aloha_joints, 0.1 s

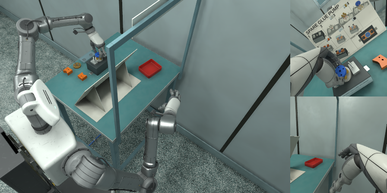R joints 27 24 -3 129 38 -74 41, 645 -168 164, 34 63 -70, 89 2 45, 104, tips 9 -10 133, 25 112 135, 7 113 135, -11 113 131. L joints 92 79 -95 82 144 -70 -77, 628 411 119, 0 0 -100, -9 100 0, 36, tips 14 -23 134, 26 -76 136, 7 -75 135, -11 -46 60. Torso joints 640. Base. Camera -19 -591 1220, 45 39 -80, 70 -71 5
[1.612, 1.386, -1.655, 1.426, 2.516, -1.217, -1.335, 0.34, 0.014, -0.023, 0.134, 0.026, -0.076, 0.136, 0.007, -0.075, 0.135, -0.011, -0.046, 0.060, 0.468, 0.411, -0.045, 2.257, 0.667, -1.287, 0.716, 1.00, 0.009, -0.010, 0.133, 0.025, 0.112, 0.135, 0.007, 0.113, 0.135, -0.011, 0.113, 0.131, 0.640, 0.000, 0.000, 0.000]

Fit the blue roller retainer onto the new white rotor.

[1.603, 1.384, -1.654, 1.429, 2.514, -1.209, -1.339, 0.20, 0.016, -0.041, 0.130, 0.025, -0.065, 0.133, 0.007, -0.067, 0.132, -0.011, -0.046, 0.060, 0.468, 0.411, -0.045, 2.257, 0.667, -1.287, 0.716, 1.00, 0.009, -0.010, 0.133, 0.025, 0.112, 0.135, 0.007, 0.113, 0.135, -0.011, 0.113, 0.131, 0.640, 0.000, 0.000, 0.000]
